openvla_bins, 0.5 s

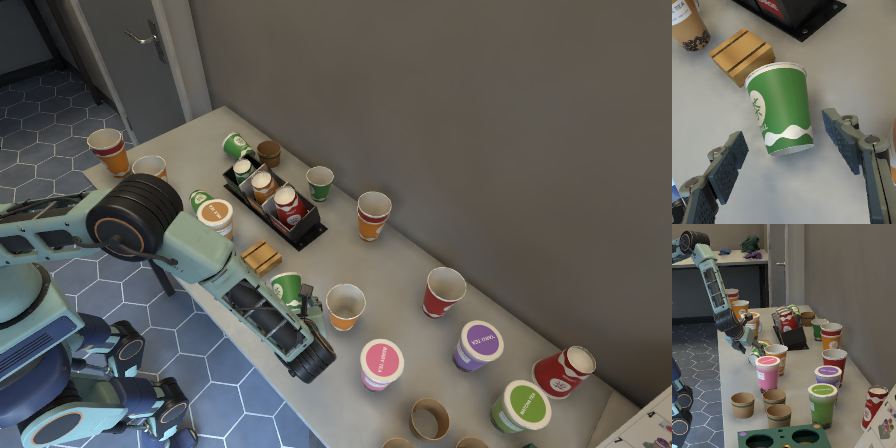R -107 194 928, -23 -11 97, 96 -16 21, 84. Base. Camera 915, 6 -63 -78

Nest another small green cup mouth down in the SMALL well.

124 136 154 128 129 129 97 128 128 128
